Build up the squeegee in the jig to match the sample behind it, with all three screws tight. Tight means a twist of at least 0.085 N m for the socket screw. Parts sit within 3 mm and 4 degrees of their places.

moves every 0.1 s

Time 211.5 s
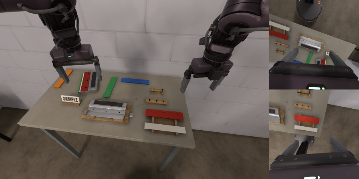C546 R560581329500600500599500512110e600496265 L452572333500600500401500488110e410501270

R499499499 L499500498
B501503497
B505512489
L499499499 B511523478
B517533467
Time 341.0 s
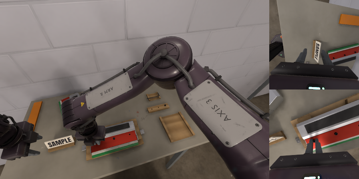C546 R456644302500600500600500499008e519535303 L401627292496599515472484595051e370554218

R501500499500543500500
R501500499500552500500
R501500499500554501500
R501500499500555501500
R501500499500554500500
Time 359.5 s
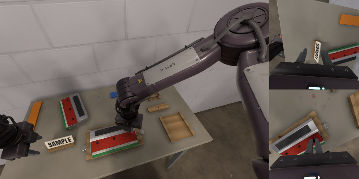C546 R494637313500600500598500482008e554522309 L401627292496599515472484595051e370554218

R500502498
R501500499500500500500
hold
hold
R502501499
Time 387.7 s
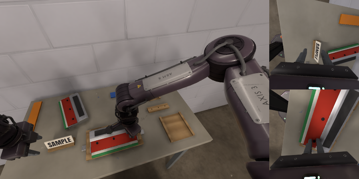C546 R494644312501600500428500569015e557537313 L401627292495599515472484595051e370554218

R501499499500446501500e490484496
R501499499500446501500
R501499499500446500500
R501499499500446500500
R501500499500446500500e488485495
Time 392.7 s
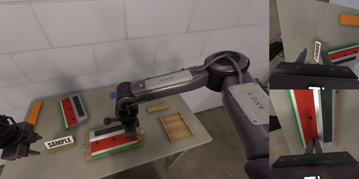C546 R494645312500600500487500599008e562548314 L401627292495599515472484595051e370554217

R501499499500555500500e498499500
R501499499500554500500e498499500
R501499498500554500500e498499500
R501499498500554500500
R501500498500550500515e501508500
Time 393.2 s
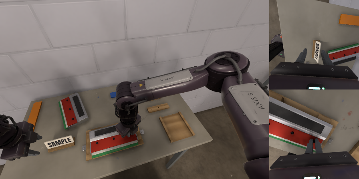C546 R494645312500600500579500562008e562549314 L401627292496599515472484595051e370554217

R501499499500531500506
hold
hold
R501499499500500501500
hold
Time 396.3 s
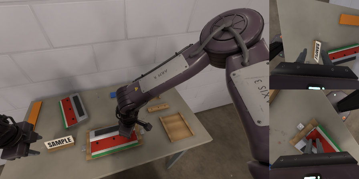C546 R494645312500600500474500404014e549524309 L401627292495599515472484595051e370554218

R501499499500448500500e498500500
R501499499500452500500
R501499499500471500500e498499499
R501499499500490500500
hold
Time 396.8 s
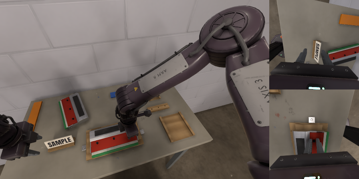C546 R494644312500600500538500408014e549523309 L401626292496599515472484595051e370554218

R501499500500500500486
hold
hold
hold
R501500499
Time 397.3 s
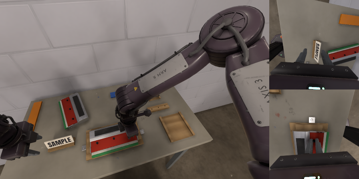C546 R494644312501600500539500408009e548523309 L401626292495599515472484595051e370554218

hold
R501500499500504501500
R501500499500522501500
R501500499500542500500
R501500499500551500500
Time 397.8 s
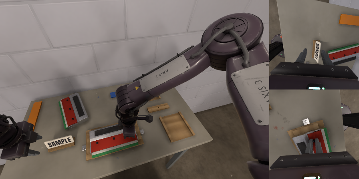C546 R494644312500600500496500400009e551526310 L401626292496599515472484595051e370554218

R501500499500552500500e507514505
R501500499500552500500
R501500499500552500500
R501500499500553500500
R501500499500552500500
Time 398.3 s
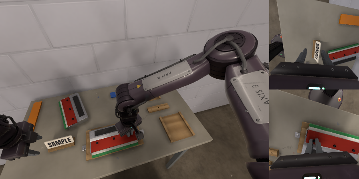C546 R494645312500600500419500441009e556535313 L401627292496599515472484595051e370554217

R501500498500552500500e506514503
R501500498500552500500
R501500499500552500500
R501500499500553500500
R501500499500553500500e503513501
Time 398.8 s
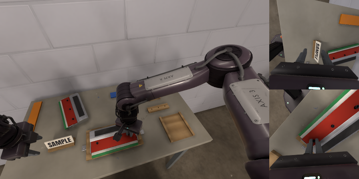C546 R494645312500600500407500536009e560543314 L401627292496599515472484595051e370554217

R501500499500552500500
R501500499500552500500
R500500499500552500500e502510501
R500500499500552500500e497501500
R501500499500550500500
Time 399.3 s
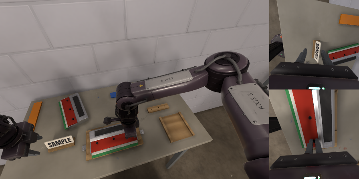C546 R493645313500600500489500599008e561548314 L400627292495599515472484595051e370553218

R501500499500538500500e500504500
R501500499500526500500e497496500
R501500499500520500500e495492500
R501500499500518500500
R501500499500519500500
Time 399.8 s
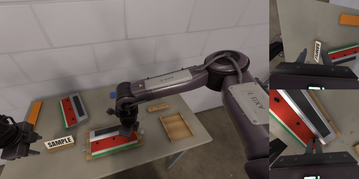C546 R494645313500600500534500594008e561547314 L401627292496599515472484595051e370554218

R501500499500519500500
R502500499500519500500
R501500499500519501500
R501500499500518500500e501501501
R501500499500518500500e496495500
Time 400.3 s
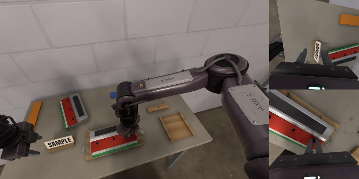C546 R494645312500600500564500577009e562549314 L401627292495599515472484595051e370554218

R501500499500519500500e496493500
R501500499500519500500
R501500499500518500500
R501500499500518500500
R501500499500518500500
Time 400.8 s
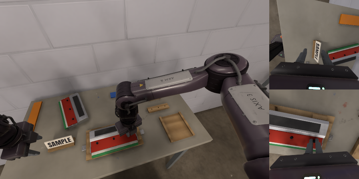C546 R494645312500600500587500549008e562549314 L401627292495599515472484595051e370554217

R501500499501516500515
R501500499501510500506e500500501
hold
hold
R501500499500500500500
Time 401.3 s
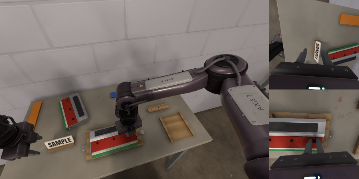C546 R494645312500600500593500538014e562550314 L401627292496599515472484595051e370554218

R501499499
hold
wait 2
R501489499500500500540
R502477499500500500540e501480499
R505465500500500501540e504465496
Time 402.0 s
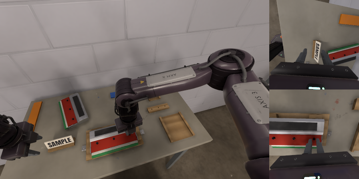C546 R494638312500600500593500538015e562546314 L401627292495599515472484595051e370553217

R511458502500499500540e510457493
R526463506500494500539e524465490
R541475511500488500500e538476487
R550484513499486500500e541477482
R549487513500487500500e538481481
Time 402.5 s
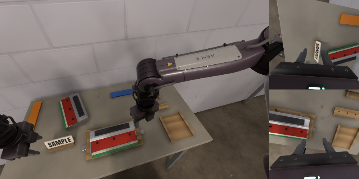C546 R512623318500600500585500553060e578528307 L401626292495599515472484595051e369553218

R540490510500490500500e531490484
R529493507500493500500
R515496504500496499500
hold
hold
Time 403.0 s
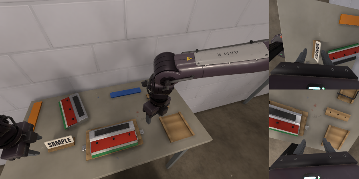C546 R522621321500600500579500561060e589525302 L400627292496599515472484595051e369554218

R501500499
hold
hold
hold
hold
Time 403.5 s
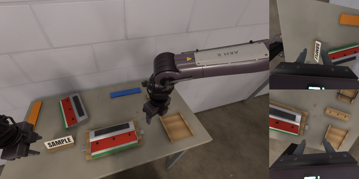C546 R522621321500600500580500561060e589525302 L400627292495599515472484595051e369554218

hold
hold
hold
hold
hold
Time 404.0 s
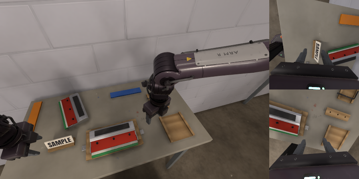C546 R522621321500600500580500561060e589525302 L400627292496599515472484595051e369554217

done
